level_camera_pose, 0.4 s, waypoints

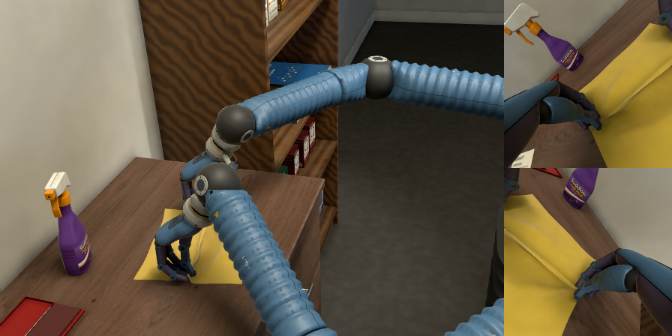R -168 807 1201, 4 100 0, -99 4 10, 0, tips 14 29 144, 22 43 142, 6 41 142, -10 42 138. L -192 807 981, 4 100 0, 99 -4 -11, 0, tips 14 -31 144, 22 -45 142, 7 -44 143, -10 -42 138. Camera 1724, -3 50 86, 100 7 0
R458702550504600500401504510000t500500500i500500500m500500500r500500500 L452702495504600500599496489000t500500500i500500500m500500500r500500500

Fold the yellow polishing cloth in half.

R453687554494600502402493521000t502519498i498491495m500496498 L441686500493600502598507479000t501481498i498508496m499506497
